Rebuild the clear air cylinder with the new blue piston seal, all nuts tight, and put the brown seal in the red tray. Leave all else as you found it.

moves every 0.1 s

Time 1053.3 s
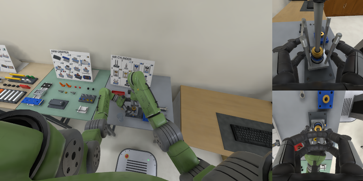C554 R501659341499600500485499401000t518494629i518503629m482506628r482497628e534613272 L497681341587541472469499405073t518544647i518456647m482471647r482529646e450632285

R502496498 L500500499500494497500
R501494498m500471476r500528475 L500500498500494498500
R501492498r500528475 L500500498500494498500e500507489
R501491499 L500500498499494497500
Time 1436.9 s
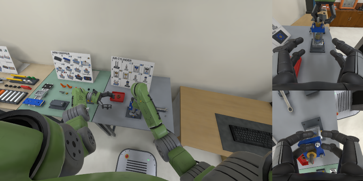C554 R506672332500600500460500408015t518484631i518515631m482516630r482485631e538629264 L453669348595526485485500401073t518544647i518456647m482457647r482544646e428617297

hold
Rt500505500i500495500m500495500r500505500
Rt500504500i500495500m500495500r500500499
Rt500503500i500495500m500499500r500500499
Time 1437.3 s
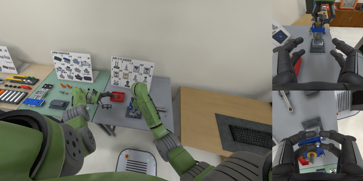C554 R506672332500600500460500408005t518490631i518511631m482512631r482488631e538629264 L453669348595526485485500401073t518544647i518456647m482457647r482544646e428617297

Rt500503500i500495500m500500499
Rt500504500i500496500
Rt500500499i500499499m500498499
Rt500502497i500495496m500494497r500505497
Ri500495496
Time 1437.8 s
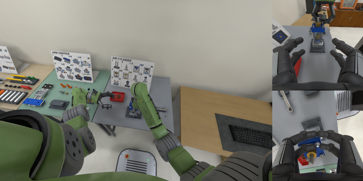C554 R506672332500600500460500408000t518493630i518506630m482512630r482488630e538629264 L453669348595526485485500401073t518544647i518456647m482457647r482544646e428617297

Rt500503498i500495497m500493497r500506497
Ri500495498m500492497r500507497
R500499497500510500500t500504498i500494497r500508497
R499499495500529500500i500493497m500491496r500508496
R497500494500543500500i500493496m500490495r500509495
